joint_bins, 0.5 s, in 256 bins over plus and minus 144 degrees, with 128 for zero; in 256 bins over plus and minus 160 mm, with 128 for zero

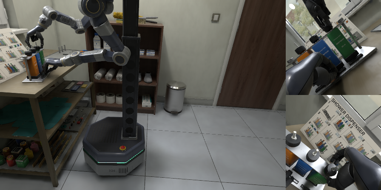R joints 24 60 -75 100 32 -84 49, 510 -25 934, 1 0 -100, 97 25 1, 43, tips 11 17 124, 24 76 125, 6 75 125, -10 42 58, -22 41 52. L joints 27 -29 -43 98 -90 -15 75, 430 48 789, 58 -2 -81, -81 2 -58, 0, tips 14 -48 122, 21 -55 126, 3 -51 126, -13 -47 122, -28 -49 109. Torso joints 576. Base. Camera -147 1175 1199, -5 -89 -45, -100 3 5

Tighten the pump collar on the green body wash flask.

128 128 128 128 128 128 128 89 129 136 128 128 121 128 128 121 128 128 127 133 129 127 132 128 128 128 128 128 128 128 0 128 128 128 128 128 128 128 128 128 128 128 128 128 128 128 128 128 128 128
